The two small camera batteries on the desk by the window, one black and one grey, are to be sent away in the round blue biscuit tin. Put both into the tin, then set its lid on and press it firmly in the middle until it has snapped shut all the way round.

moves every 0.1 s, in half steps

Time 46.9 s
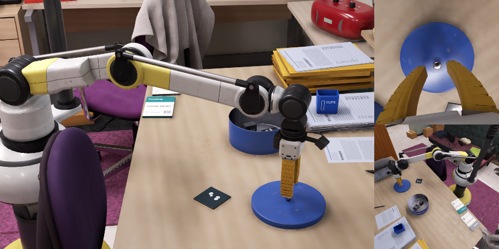C529 R559737579500600500465500406045e456660618

R499546498
R500536500
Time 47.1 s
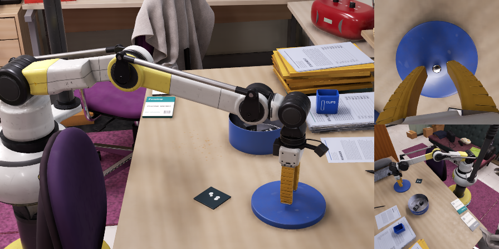C529 R559742579500600500465500406045e456662618

R498526501
R498514501
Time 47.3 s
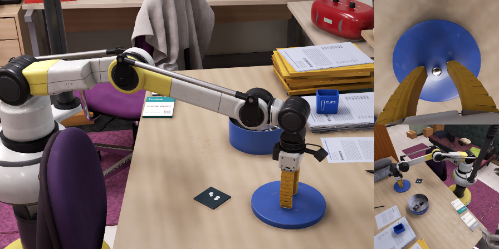C529 R559744579500600500465500406045e456663618

hold
hold
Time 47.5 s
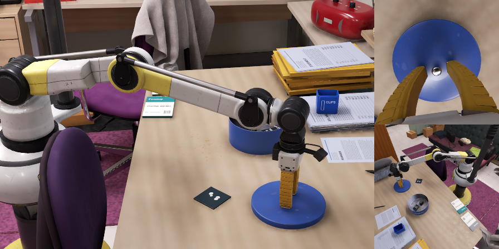C529 R559744579500600500465500406045e456663618

R500510500500500500490
R500510500500500500490
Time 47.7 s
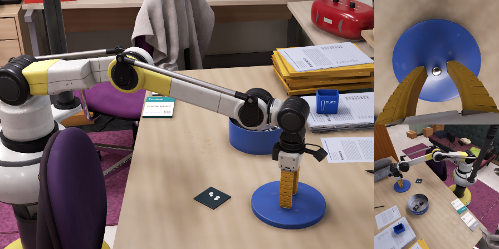C529 R559744579500600500465500406045e456662618

R500510500500500500490
hold
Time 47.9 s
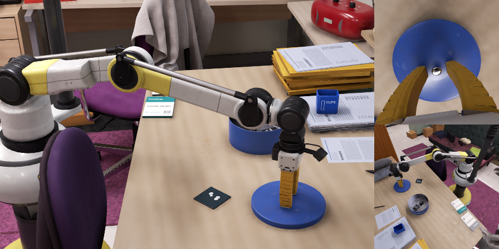C529 R559744579500600500465500406042e456662618

R501510502500500500463
hold
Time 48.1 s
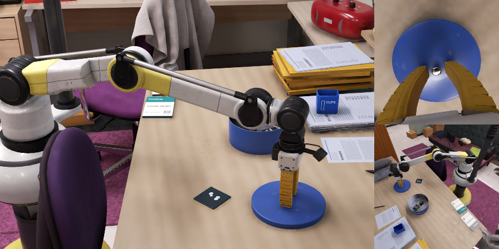C529 R559744579500600500465500406037e456662618

hold
hold
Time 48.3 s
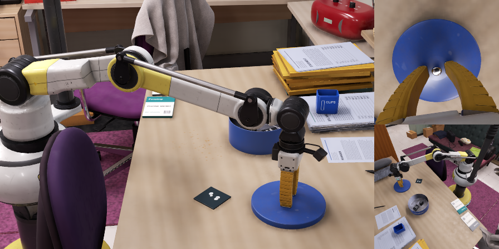C529 R559744579500600500465500406036e456662618

hold
hold
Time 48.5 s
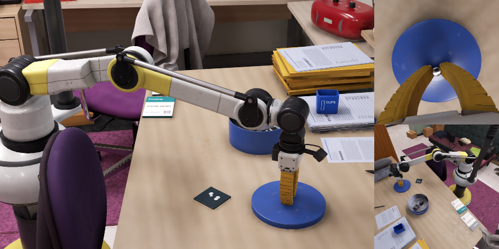C529 R559745579500600500465500406015e456662618

hold
hold
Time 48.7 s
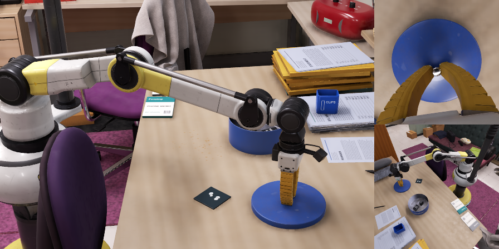C529 R559745579500600500465500406014e456662618

hold
hold
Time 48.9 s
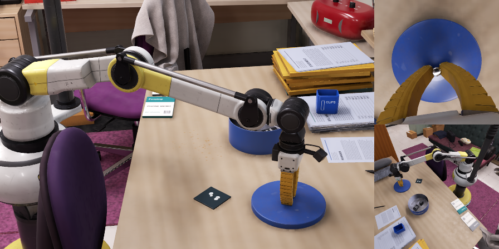C529 R559745579500600500465500406014e456662618

R500484500
R500462500
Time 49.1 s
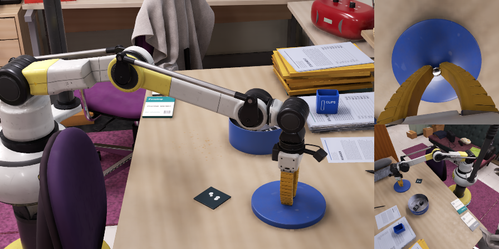C529 R559744579500600500465500406014e456661618

R500434503
R499418508
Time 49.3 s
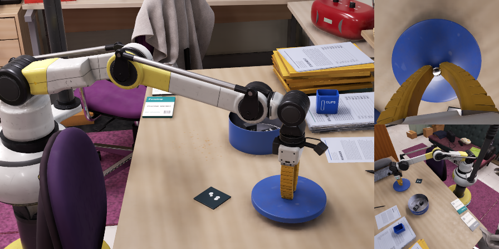C529 R559738579500600500465500406014e455659618

R498408521
R496408535
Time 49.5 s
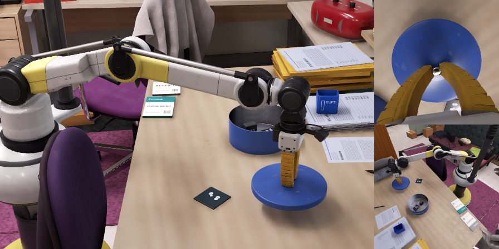C529 R558728581500600500465500406014e454654619

R496422542
R496442542
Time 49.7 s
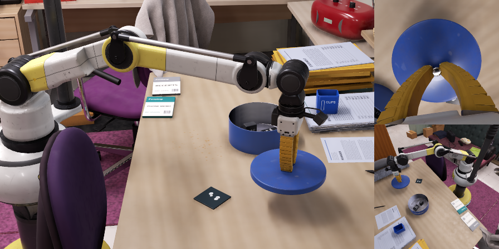C529 R558719585500600500465500406014e453647622

R498468528
hold
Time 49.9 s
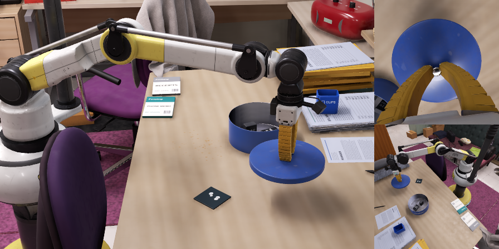C529 R558716588500600499465500406014e452644623

R500500500
hold
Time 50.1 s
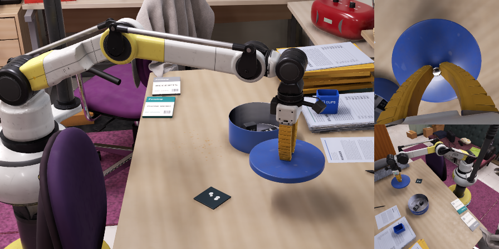C529 R558715589500600500465500406014e452644623

R499498506
R496500532500492500500
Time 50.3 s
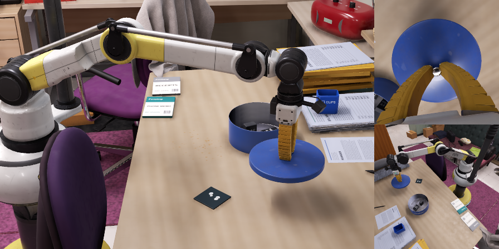C529 R558715589500600500465500406014e452644624

R493500566500482500500
R489498591500474500500
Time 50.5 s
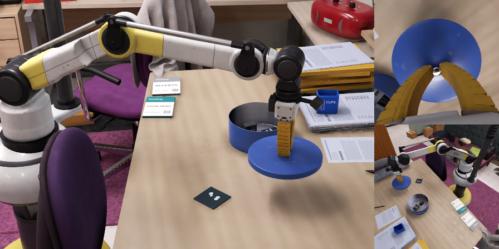C529 R557716596501600500471500404014e450639627

R489498601501472502500
R488498607501470502500
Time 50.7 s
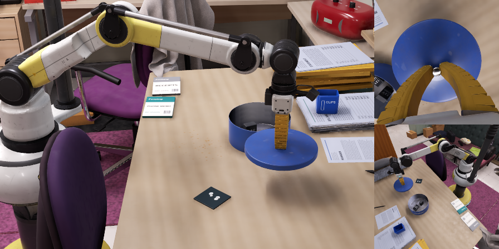C529 R556715606501600500481500402014e448634632

R489498609501470502500
R487498610501470502500
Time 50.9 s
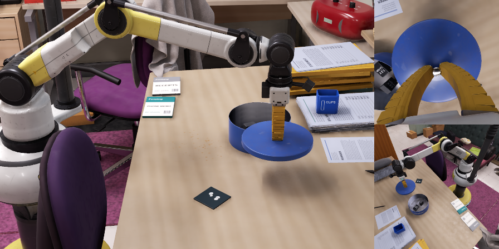C529 R554715617500600500491500400014e447630636

R487500610501470502500
R488500607501470502500
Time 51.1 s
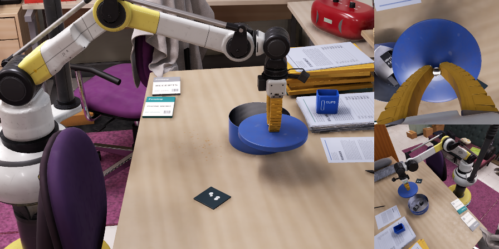C529 R553716629500600499503499400014e446627642

R489498606501470502500
R488498607502470499500
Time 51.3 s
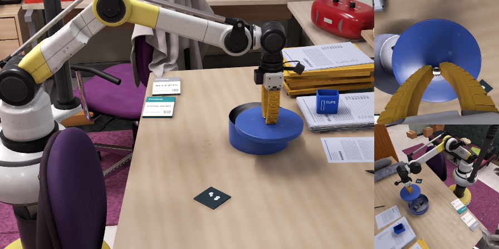C529 R552715638500600500511500401014e445625646

R488500607502472499500
R489500601501474502500
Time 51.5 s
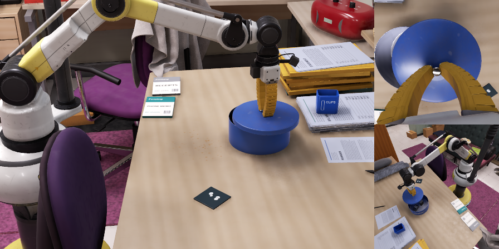C529 R550715652501600500524500403014e443623651

R492506592501476502500
R494514571500484500500
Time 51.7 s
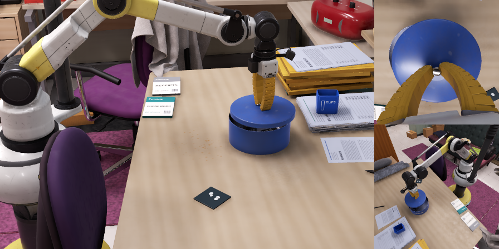C529 R550716662500600499533500406014e443623655

R494522546502494499500
R496516522
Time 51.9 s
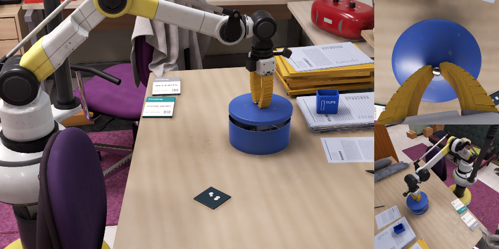C529 R549718667500600499536499407014e443623657

hold
hold
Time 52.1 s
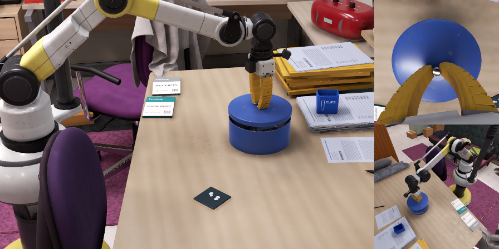C529 R549719668500600500536500407014e443623657

R500500500
R500502500
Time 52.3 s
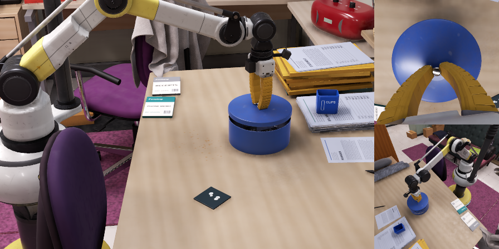C529 R549719668500600500536500407014e443623657

R502510499
R502520499
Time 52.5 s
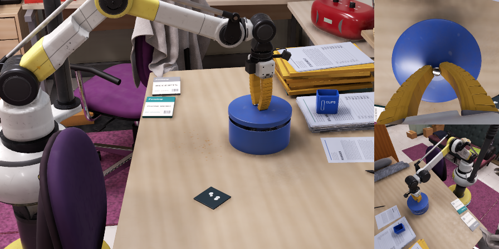C529 R549721668500600500535500407014e444624657

R502526499
R500524500
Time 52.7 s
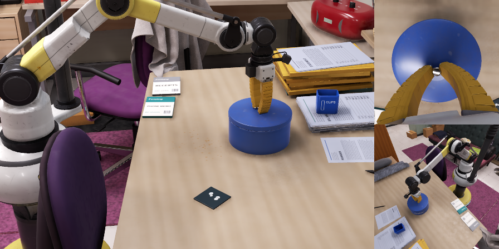C529 R549723668500600500535500407014e444625657

R500522500
R500520500
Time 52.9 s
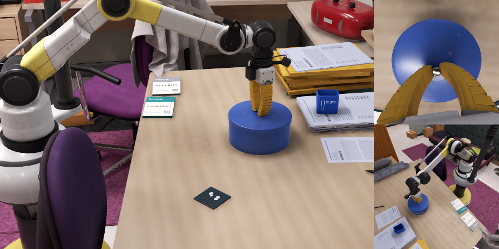C529 R549726668500600500535500406014e445626657

R500520500
R500520500
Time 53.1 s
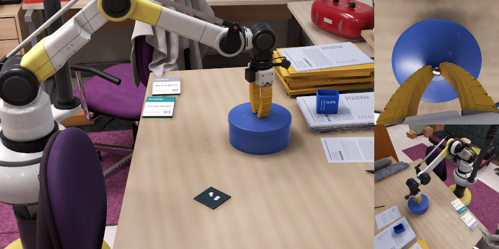C529 R549727668500600500535500407014e445626658

R503520500
R503524500
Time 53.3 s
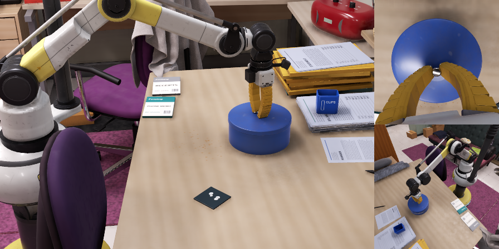C529 R549727668500600500536500407014e446627658

hold
hold
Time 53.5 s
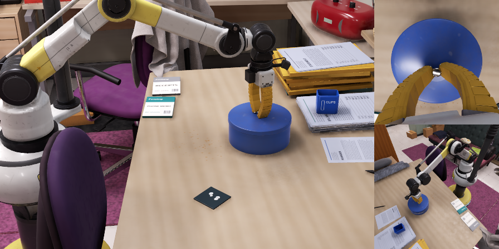C529 R549728668500600500536500407014e446627658

R503512500
R503504500
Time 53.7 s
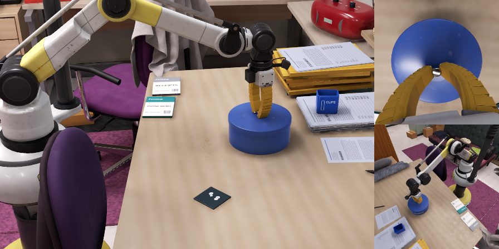C529 R549727668500600500536500407014e446627658

R503504500
R503504500
